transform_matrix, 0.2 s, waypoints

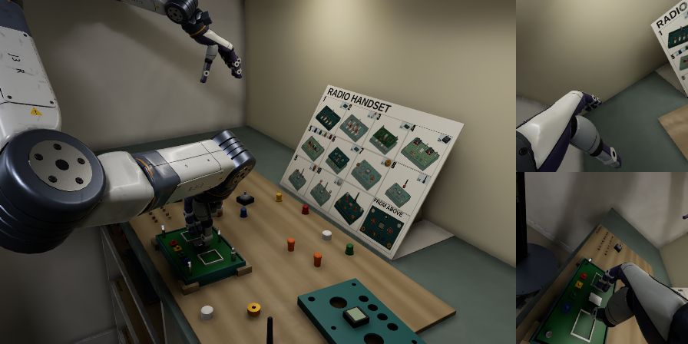R 352 -265 59, -1 1 -100, 13 99 1, 36, tips 15 21 125, 24 72 126, 7 72 125, -10 41 58, -22 41 52. L 664 167 268, 0 0 -100, -100 1 0, 96, tips 15 12 123, 21 -106 124, 4 -106 125, -13 -106 122, -28 -104 102. Base. Camera 21 -934 509, 53 75 -39, 82 -58 0
right matrix: -0.992 0.126 -0.010 0.352 0.126 0.992 0.006 -0.265 0.010 0.005 -1.000 0.059; gripper: 0.036; thumb: 0.015 0.021 0.125; index: 0.024 0.072 0.126; middle: 0.007 0.072 0.125; ring: -0.010 0.041 0.058; little: -0.022 0.041 0.052
left matrix: -0.009 -1.000 0.003 0.664 -1.000 0.009 0.002 0.167 -0.002 -0.003 -1.000 0.268; gripper: 0.096; thumb: 0.015 0.012 0.123; index: 0.021 -0.106 0.124; middle: 0.004 -0.106 0.125; ring: -0.013 -0.106 0.122; little: -0.028 -0.104 0.102
base: 0.000 0.000 0.000

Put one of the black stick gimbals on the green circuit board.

right matrix: -0.941 0.337 -0.008 0.383 0.337 0.941 0.008 -0.238 0.010 0.005 -1.000 0.089; gripper: 0.055; thumb: 0.016 0.012 0.125; index: 0.023 0.081 0.126; middle: 0.006 0.082 0.125; ring: -0.010 0.041 0.062; little: -0.021 0.039 0.056
left matrix: 0.000 -1.000 0.000 0.665 -1.000 0.000 0.000 0.167 0.000 0.000 -1.000 0.268; ring: -0.013 -0.107 0.122
